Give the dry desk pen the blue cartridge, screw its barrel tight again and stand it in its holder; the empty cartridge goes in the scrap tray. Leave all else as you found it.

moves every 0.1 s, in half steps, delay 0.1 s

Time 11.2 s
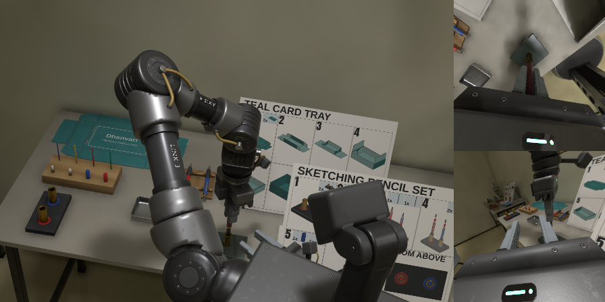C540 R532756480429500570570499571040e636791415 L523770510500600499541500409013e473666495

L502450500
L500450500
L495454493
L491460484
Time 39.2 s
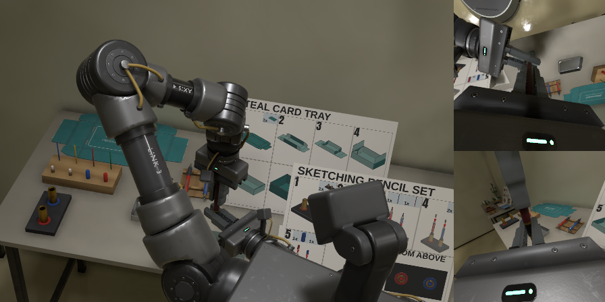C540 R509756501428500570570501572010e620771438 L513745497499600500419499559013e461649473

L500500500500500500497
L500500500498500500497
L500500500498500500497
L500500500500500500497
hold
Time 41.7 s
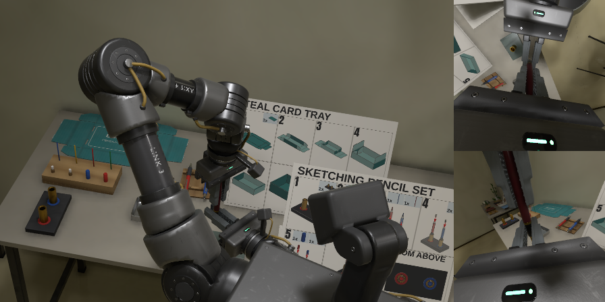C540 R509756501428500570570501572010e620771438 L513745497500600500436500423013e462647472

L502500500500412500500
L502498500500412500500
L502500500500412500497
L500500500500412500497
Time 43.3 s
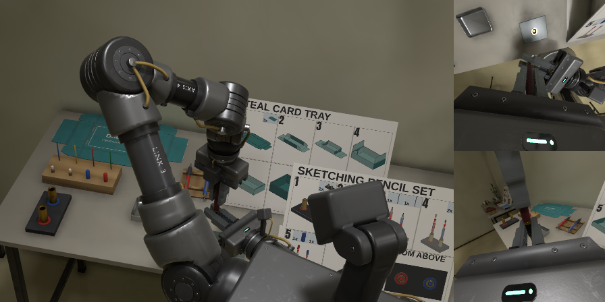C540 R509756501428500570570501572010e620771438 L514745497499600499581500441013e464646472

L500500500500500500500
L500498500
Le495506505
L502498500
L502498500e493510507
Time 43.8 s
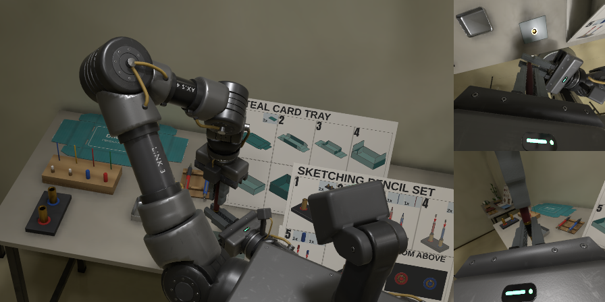C540 R509756501429500570570501571010e620771438 L513745497499600500581501441013e463646472

hold
Le491512506
R500500500500500500500 L500500500e500500500
hold
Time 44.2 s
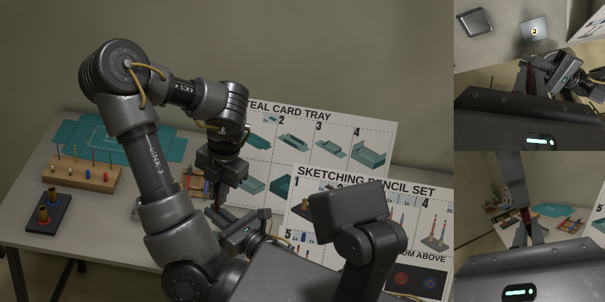C540 R509756501429500570570501571010e620771438 L514745497499600500581501441013e462648473

hold
hold
hold
hold
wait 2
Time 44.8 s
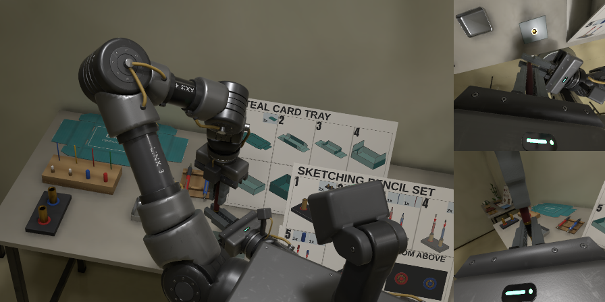C540 R509756501429500570570501571010e620771438 L514745497499600500581500441013e462647473

hold
hold
hold
hold
hold
hold
hold
hold
hold
L500500500500500500515
L500500500500500500509
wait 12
L500500498500508500500
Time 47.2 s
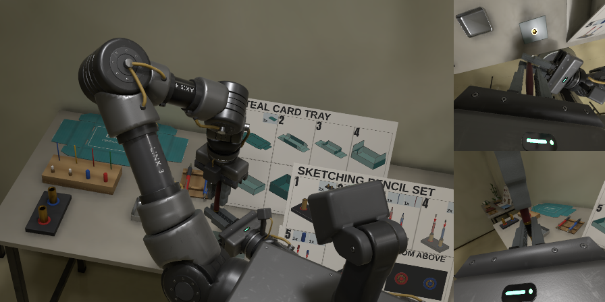C540 R509756501429500570570501571010e620771438 L513745497499600499581500441022e462647473

L500500498500530500500
L500498498500554500500
L500498500500566500500
L500500500500568500500
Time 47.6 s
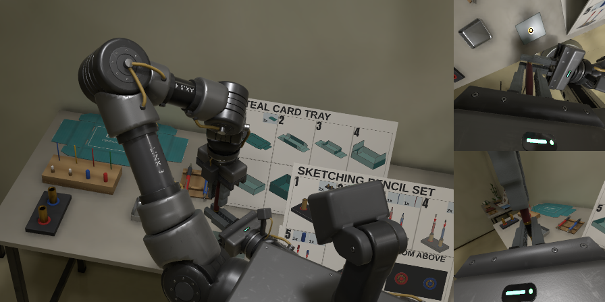C540 R509756501429500570570501571010e620771438 L513745497499600500560500420022e462647472

L500500500500568500500
L500500500500570500500
L500498500500570500500
L502500500500568500500
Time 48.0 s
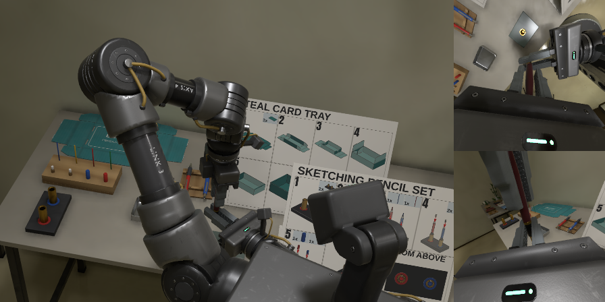C540 R509756501429500570570501571010e620771438 L513745497499600500517500401022e462647472

L502500500500566500500
L500500500500568500500
L500500498500568500500
L498500498500568500500
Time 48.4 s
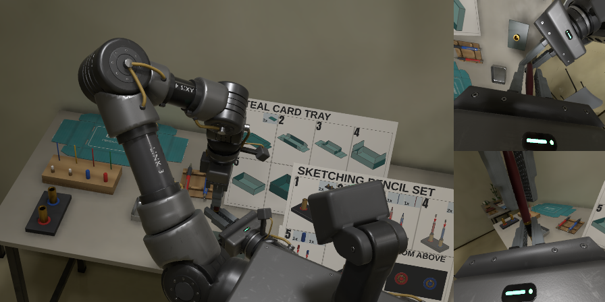C540 R509756501429500570570501571010e620771438 L513745497499600500472500404022e462647472

L500498500500568500500
L500498500500568500500
L500500500500568500500
L500500500500568500500
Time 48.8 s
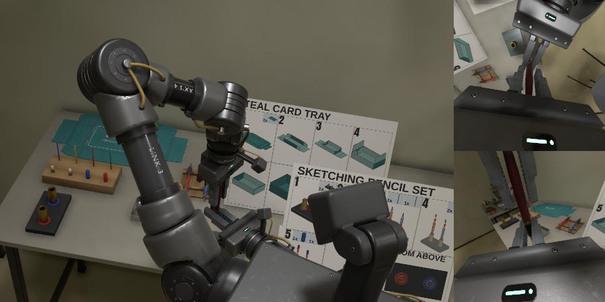C540 R509756501429500570570501571010e620771438 L513745497500600501432500427022e462647472

L500500500500568500500
L500500498500568500500
L500500498500568500500
L500498498500568500500
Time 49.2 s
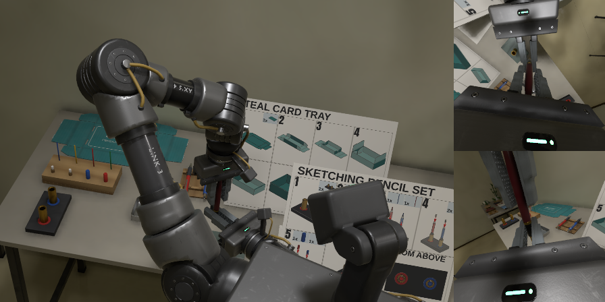C540 R509756501429500570570501571010e620771438 L513745497500600501406500465022e462648472

L500498500500568500500
L502500500500568500500
L502500500498568500500
L502500500498568500500
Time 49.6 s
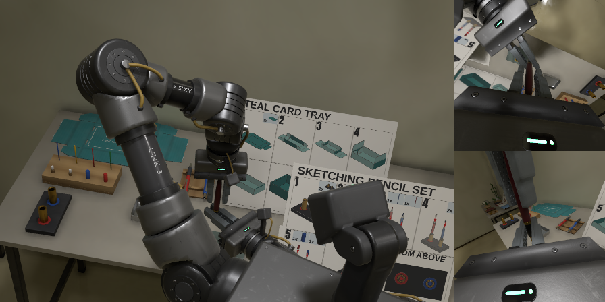C540 R509756501429500570570501571010e620771438 L514745497500600500401500517022e461648472

L500500500500570500500
L500500500500568500500
L500500498500560500500
L500498498500538500500
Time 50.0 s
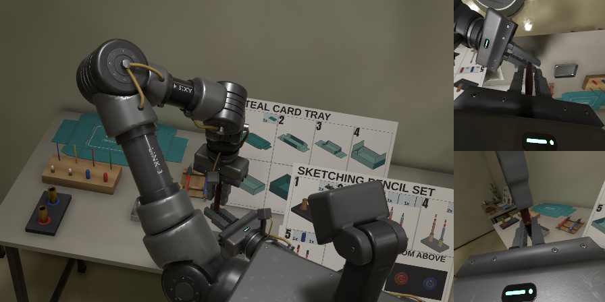C540 R509756501429500570570501571010e620771438 L514745497500600500418500557022e462648473

hold
hold
L500500500
hold
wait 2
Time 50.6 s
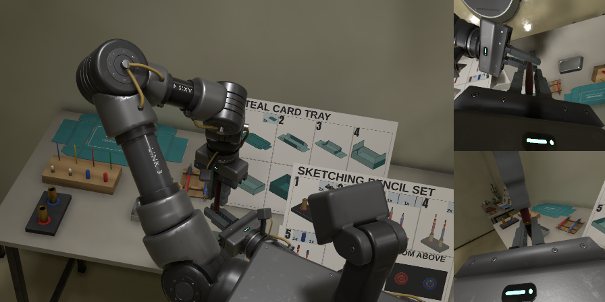C540 R509756501429500570570501571010e620771438 L513745497500600500419500559022e461648472

L500500500500500500497
L500500500500500500497
L500500500500500500497
hold
L500500500500500500497
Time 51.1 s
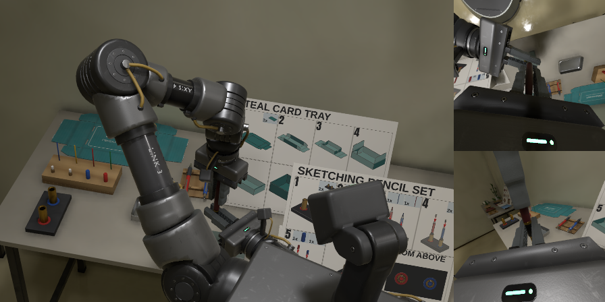C540 R509756501429500570570501571010e620771438 L513745497500600500419500559017e461648473

hold
L500500500500500500497
hold
L500498498500500500497
L500498498500500500497
L500500498500500500497
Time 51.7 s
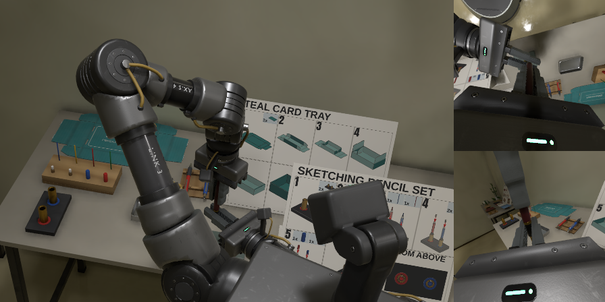C540 R509756501429500570570501571010e620771438 L513745497500600500419500559013e461648472

L502500500500500500497
L502500500500500500497
L500500500500500500497
L500500500500500500497
L500500500500500500497
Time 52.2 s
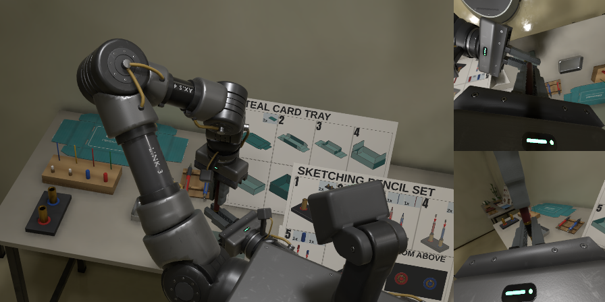C540 R509756501429500570570501571010e620771438 L513745497500600500419500559013e462648472

L500500500500500500497
L500500500500500500497
L500498498500500498497
L500498498500500498497
L500500500500500500497
L502500500500500500497
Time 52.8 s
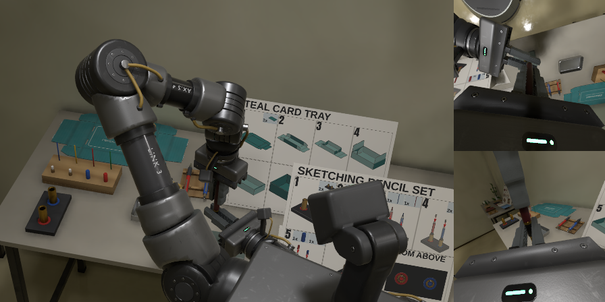C540 R509756501429500570570501571010e620771438 L513745497500600500419500559013e461648472

L502500500500500500497
L500500500500500500497
L500500498500500500497
hold
L500500500500498500497
L500498500500476500497
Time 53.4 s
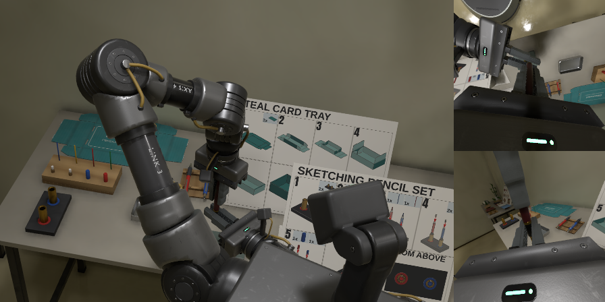C540 R509756501429500570570501571010e620771438 L513745497500600500419500559013e462648472

L500498500500444500500
L500500500500420500500
L500500498500412500497
L502500498500412500497
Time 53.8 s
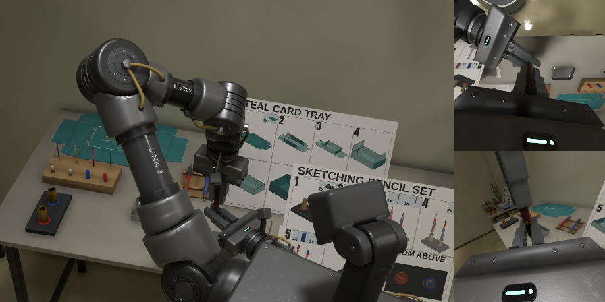C540 R509756501429500570570501571010e620771438 L513745497500600500403500524013e462647472

L500500498500412500500
L500500500500414500497
L500500500500414500500
L500498500500412500500
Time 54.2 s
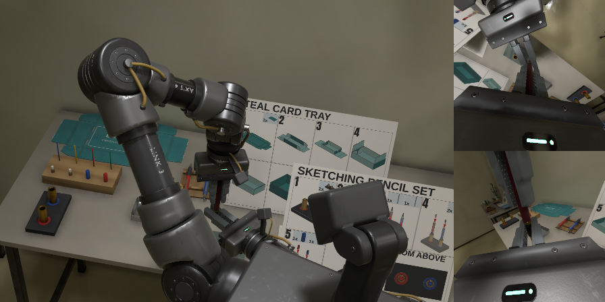C540 R509756501429501570570501571010e620771438 L513745497499600500409500459013e463646472

L500498498500412500500
L502500498500412500500
L502500498500412500500
L500500500500412500500
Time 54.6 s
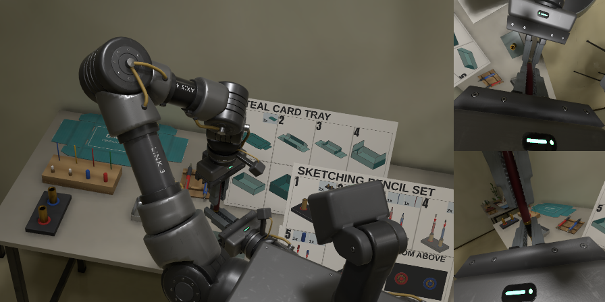C540 R509756501429500570570501571010e620771438 L513745497499600500442500419013e464646472

L500500500500412498500
L500500500500412498500
L500500498500412500500
L500500498500412500500
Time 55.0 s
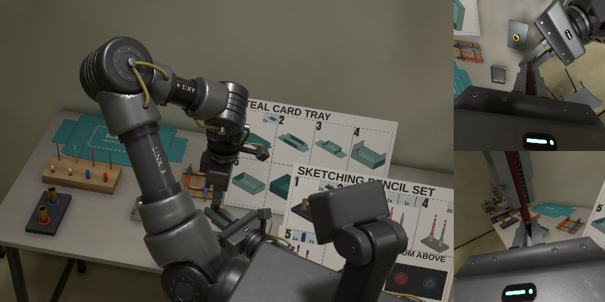C540 R509756501428500570570501572010e620771438 L513745497499600500505500400013e464645471

L502500500500412500500
L500500500500412500497
L500500500500412500497
L500500498500412500497
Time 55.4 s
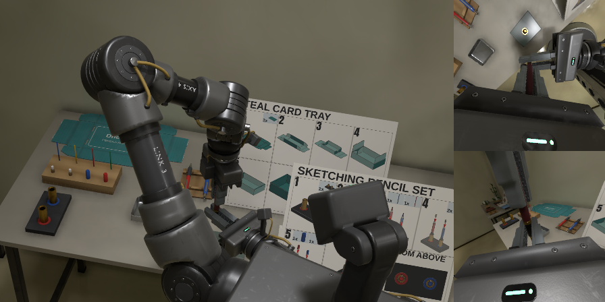C540 R509756501428500570570501572010e620771438 L513745497499600500555500416013e464645471

L500500498500436500497
L500500498500468500497
L500500500500492500497
L500500500500500500497
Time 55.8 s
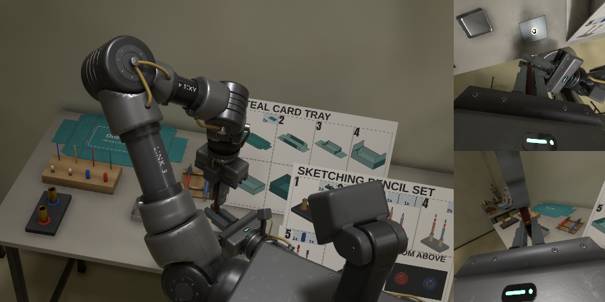C540 R509756501428500570570501572010e620771438 L514745497499600500581501442013e464645471

L500500500500500500497
L500500498500500500497
L500500498500500500497
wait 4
L500498500e493506505
hold
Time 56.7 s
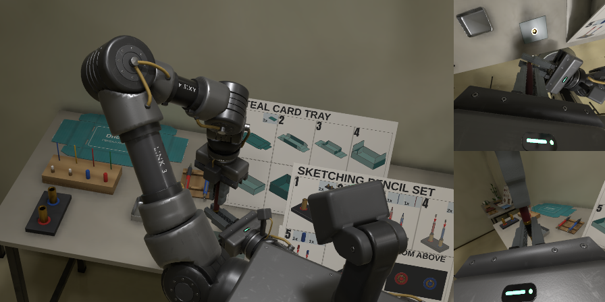C540 R509756501429500570570501571010e620771438 L514745497499600500581501441013e464645471

L500498500e491510506
hold
L500496498e491510504
hold
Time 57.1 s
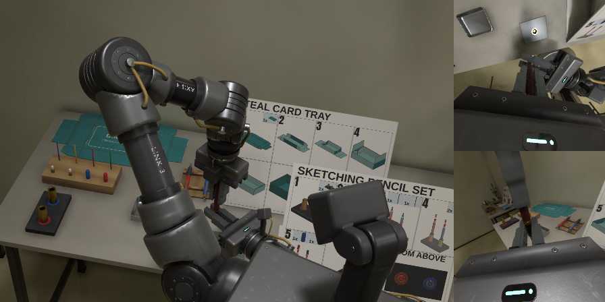C540 R509756501428500570570501571010e620771438 L513745497499600500581501441013e463647472

R500500500 L500500500e502498498
hold
hold
hold
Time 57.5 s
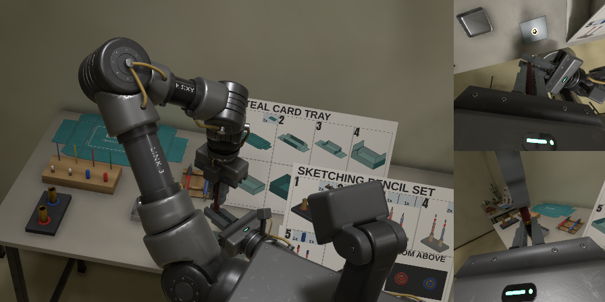C540 R509756501429500570570501571010e620771438 L513745497499600500581501441013e463646472

hold
hold
hold
hold
hold
L500500498
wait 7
L500500500500500500514
L500500500500500500509
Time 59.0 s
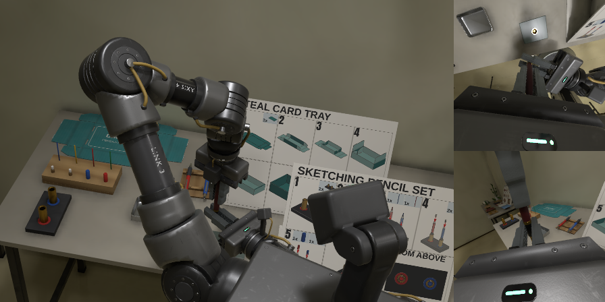C540 R509756501429500570570501571010e620771438 L513745497499600500581501441013e463646472

hold
hold
hold
hold
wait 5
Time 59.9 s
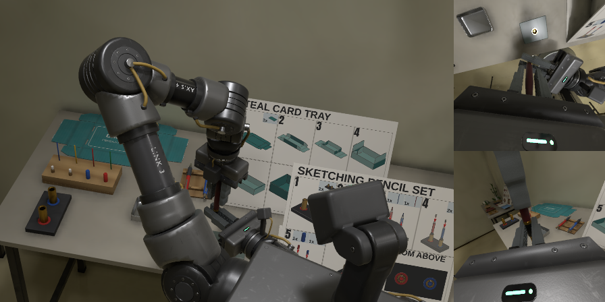C540 R509756501429500570570501571010e620771438 L513745497499600500581501441022e463646472

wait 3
L500500498500514500500
L500500498500538500500
L500498500500558500500
L500498500500568500500
